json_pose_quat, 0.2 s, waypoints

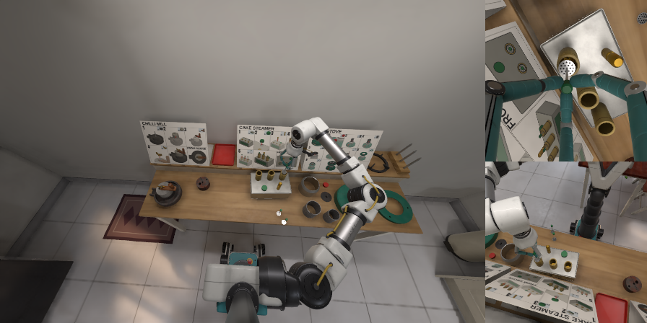R 578 -239 261, 1 0 -100, -55 83 0, 9, tips 0 -10 199, 10 6 199, -10 6 199. Base. Camera 71 -5 1081, 54 3 -84, 5 -100 0
{"arm": {"position": [0.578, -0.239, 0.261], "rotation": [0.003, -0.288, 0.958, 0.002], "gripper": 0.009, "thumb": [0.000, -0.010, 0.199], "index": [0.010, 0.006, 0.199], "middle": [-0.010, 0.006, 0.199]}, "base": [0.000, 0.000, 0.000]}

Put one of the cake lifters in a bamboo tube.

{"arm": {"position": [0.579, -0.239, 0.256], "gripper": 0.000, "thumb": [0.000, -0.002, 0.197], "index": [-0.002, -0.001, 0.194], "middle": [0.003, 0.000, 0.194]}}
